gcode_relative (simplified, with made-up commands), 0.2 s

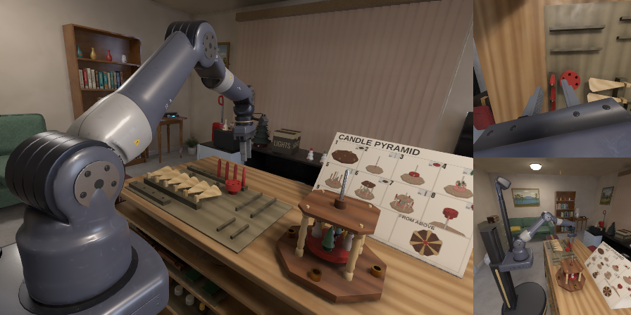R 664 105 1026, 3 -13 -99, -97 -26 0, 38. Base. Camera -52 -377 1287, 77 57 -30, 61 -79 7

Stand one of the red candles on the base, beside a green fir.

G91 G1 X1.0 Y3.1 Z-6.3
